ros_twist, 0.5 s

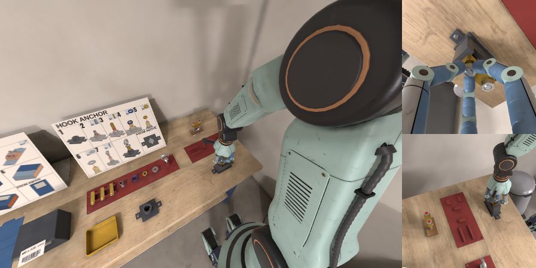R 316 -55 97, 0 0 -100, 33 -94 0, 13, tips 0 -14 145, 13 7 146, -13 8 146. Base. Camera 46 178 675, 60 -27 -75, -41 -91 0

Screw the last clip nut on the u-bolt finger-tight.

twist: {linear: {x: 0.000, y: 0.000, z: -0.002}, angular: {x: 0.00, y: 0.00, z: -0.75}}
gripper: {position: 0.000}
thumb: {thumb_x: 0.000, thumb_y: 0.000, thumb_z: 0.000}
index: {index_x: -0.003, index_y: 0.002, index_z: -0.001}
middle: {middle_x: -0.002, middle_y: -0.002, middle_z: 0.002}
cmd_vel: {linear: {x: 0.000, y: 0.000}, angular: {z: 0.000}}
